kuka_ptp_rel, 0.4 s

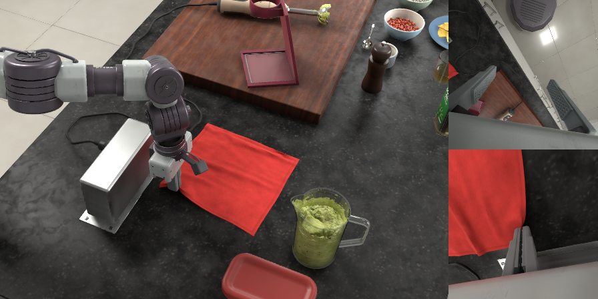R joints 107 52 -123 54 -79 18 -44, 534 -547 6, 2 -2 -100, -71 -71 0, 2. L joints 159 -4 -134 87 -39 70 -173, 446 -14 317, 0 0 -100, 0 100 0, 104. Torso joints 689. Camera 325 -1323 1025, 26 62 -74, 93 -36 2

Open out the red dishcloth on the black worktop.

R: PTP_REL {A1 4.98, A2 -11.28, A3 -8.71, A4 -6.82, A5 -2.96, A6 5.99, A7 1.34}
R: GRIP(0.0)
